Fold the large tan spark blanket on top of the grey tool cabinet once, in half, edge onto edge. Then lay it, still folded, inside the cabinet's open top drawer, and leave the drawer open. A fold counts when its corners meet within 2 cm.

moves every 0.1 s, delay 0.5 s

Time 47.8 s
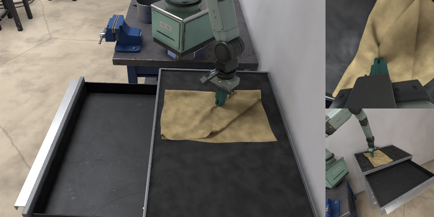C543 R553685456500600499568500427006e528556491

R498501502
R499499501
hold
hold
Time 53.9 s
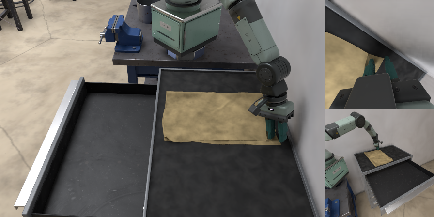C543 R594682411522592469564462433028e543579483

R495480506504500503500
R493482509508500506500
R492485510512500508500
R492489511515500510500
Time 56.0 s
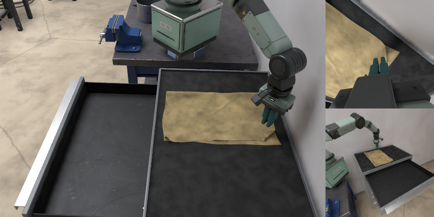C543 R586674421500600500567500426007e545580484

R508494491
R509494489
R510497489
R509500489
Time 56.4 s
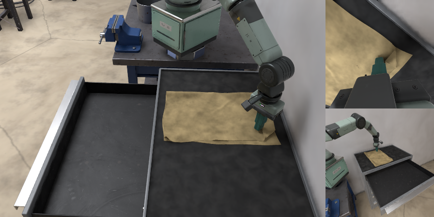C543 R582684424500600500566500425000e544582483

R508504490
R508506491
R506506494
R503504496
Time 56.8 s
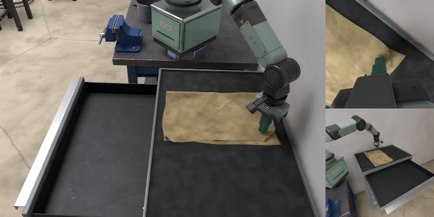C543 R585683421500600500566500425000e546586482

hold
hold
hold
R500502500495500497500
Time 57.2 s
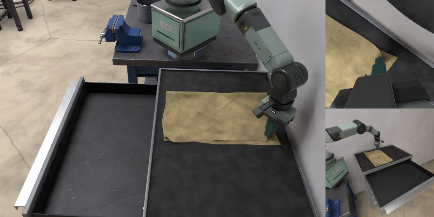C543 R588684417500600500566500425000e550594482

R500502500492500494500
R499502501494500495500
hold
R500502500
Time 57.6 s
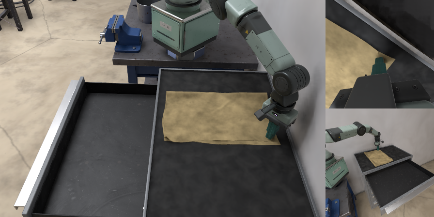C543 R589684416500600500566500425000e551597482

hold
R500502501500500500500
hold
hold
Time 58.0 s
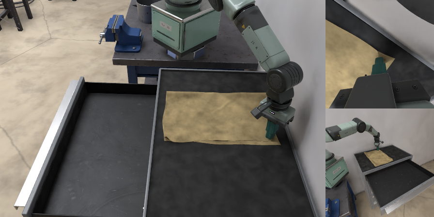C543 R589685416506600493566491425000e547589482

R500502500500500500516
hold
hold
hold
hold
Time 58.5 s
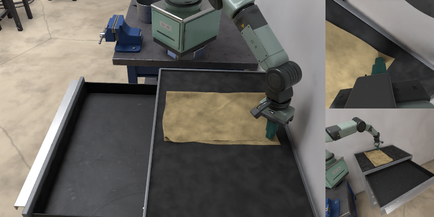C543 R589685416506599492566490425000e547589482

hold
hold
hold
R499502500499500499500
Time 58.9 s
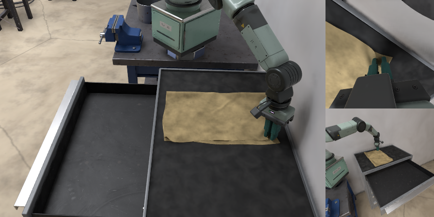C543 R589684416507599492566490425013e547589482

R499500500497500497500
R499499500495500496500
R500499499495500496500
R502498498495500496500
R503499497495500496500
R503499496496500497500
R503499495497500498500
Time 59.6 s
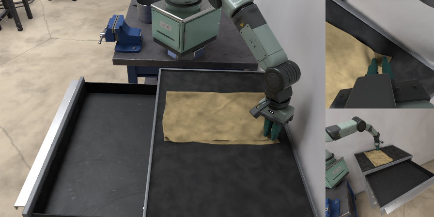C543 R589684416509599490565487425016e546587482

R504499495497500499500
R505500495
R506500493497500499500
R506500492496500499500
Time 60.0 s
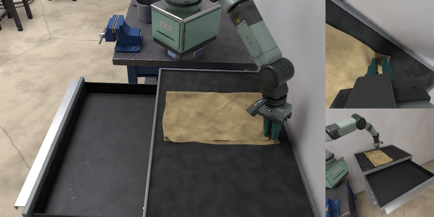C543 R590684415515597483564478427016e543583482

R507500492496500499500
R507500492496500499500
R506501493497500499500
R504500495498500499500
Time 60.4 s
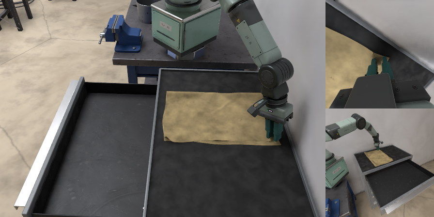C543 R592683413516596479564474428016e543583483

R502494498
R499487501
R496480505503500502500
R492478508506500504500
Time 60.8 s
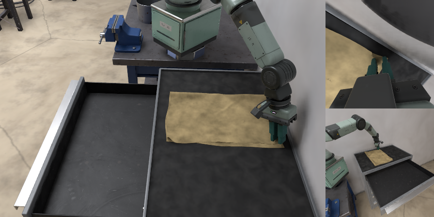C543 R594683410518595474563469429016e545584483

R490481512511500507500
R488486514514500510500
R488488515516500511500
R488488515515500510500
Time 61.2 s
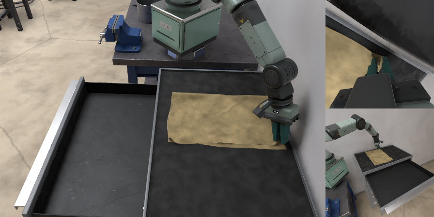C543 R595681409519594473563467430016e545583483

R492493510510500506500
R498497504504500503500
hold
R500500500
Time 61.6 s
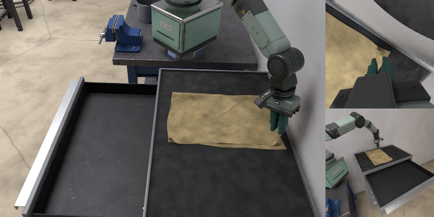C543 R591673413510598485565483426016e545580484

hold
hold
R504505497494502495484
R508510494488503491500
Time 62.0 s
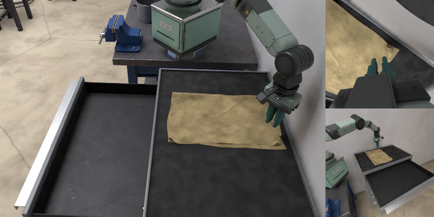C543 R588670417500600499566499425016e548584484

R510512493484504488500
R510511493484504488500
R509511493484503488500
R509511494484503488500
R509512494484504489500
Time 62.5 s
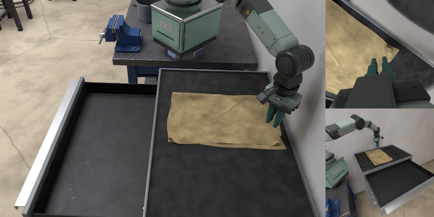C543 R588671417502600497566497425016e548583484

R509511494485503490500
R507510496491502494500
R503508496
R503506495
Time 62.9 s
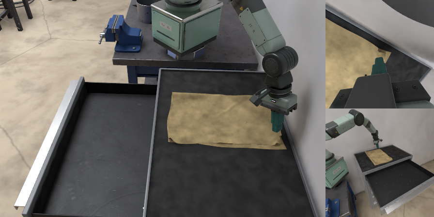C543 R593675414517595475559470425000e543575485

R503504495
R503503495499500500500
R503503495
R503504495500500499500
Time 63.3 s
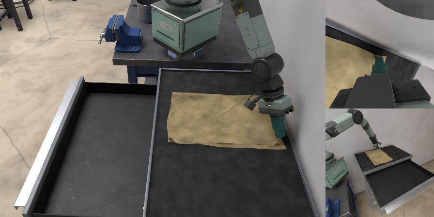C543 R596680412528586457551449430000e546573486

R504503496500500498500
R502503497499499498500
R501499498499499498500
R499488500
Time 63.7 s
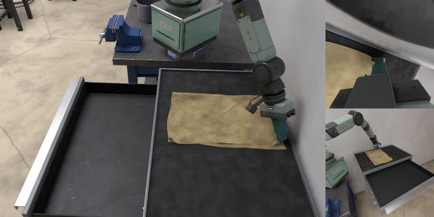C543 R597682410528585456550448431000e548576486

R498478503501500500500
R495478505506499504500
R493485506511497509500
R492489506514497511500
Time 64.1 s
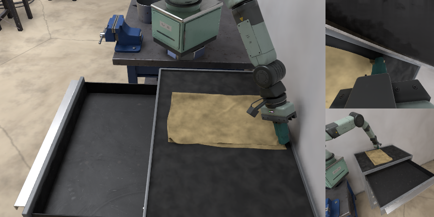C543 R599683408530584456549446431000e547579485

R492490507515496512500
R491492507516496512500
R491492507516496513500
R491492506516497513500
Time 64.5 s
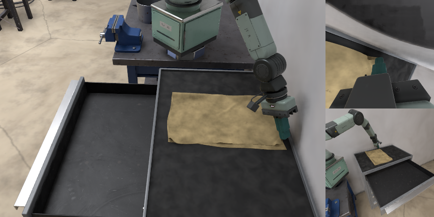C543 R597677409530586458550449430000e544574485

R492492507515497512500
R495496505510498507500
hold
hold
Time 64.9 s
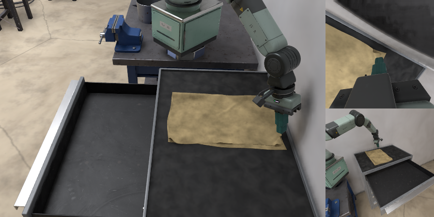C543 R594673411518595475559469426000e544578484

hold
R502503499501507498500
R505506499502514496500
R507508499502517494500
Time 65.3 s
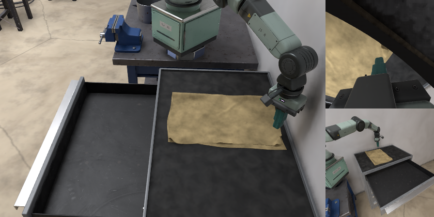C543 R591670414502600497566497425000e550588483

R507507498502517494500
R507507498503517494500
R507507498503517494500
R507507498502517493500
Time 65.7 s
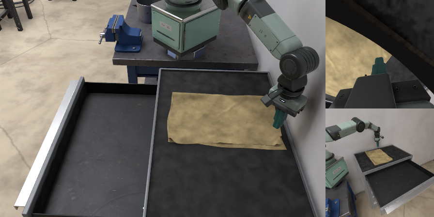C543 R591670414501600498566498425000e550590483

R506507498502518493500
R506507499503517494500
R507507499503517494500
R507508499503517494500
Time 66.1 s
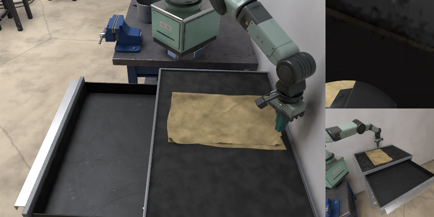C543 R594673413510599501543496410000e550594482

R506509498502516494500
R504512499501511496500
R502515499501506498500
R501515500
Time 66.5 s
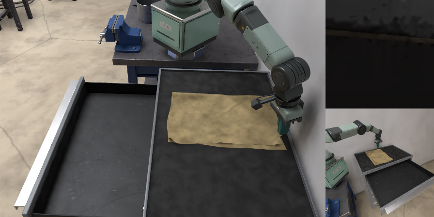C543 R596676413518598501522497402000e548595482

R501511500
hold
R500503500
hold
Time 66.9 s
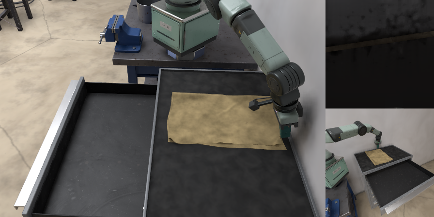C543 R599679412526596499499500400000e547596481

hold
R499495501
R498488501
R498488501
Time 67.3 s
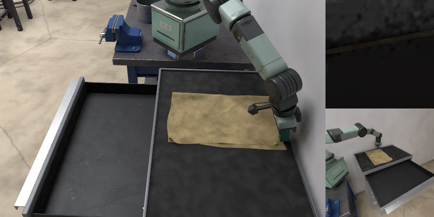C543 R599684412527596499495500400000e548600481

hold
hold
hold
R500501500500500500523
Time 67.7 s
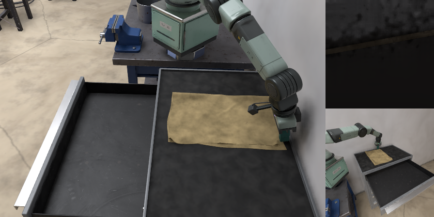C543 R599683412527596499496501400000e547599481

R499503501
R499507501
R499509500
R499509500
R500507500
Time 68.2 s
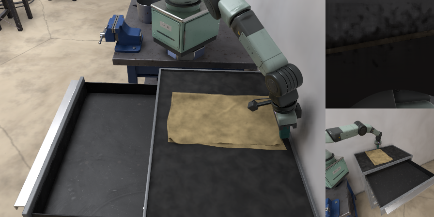C543 R599680412527596499496500400000e546596481

R500505500
hold
R499503501500500500500
hold
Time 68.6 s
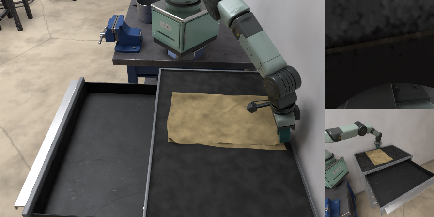C543 R598683412527596499496500400023e546597481

hold
R500504500500500500522
R500504499
R500504499
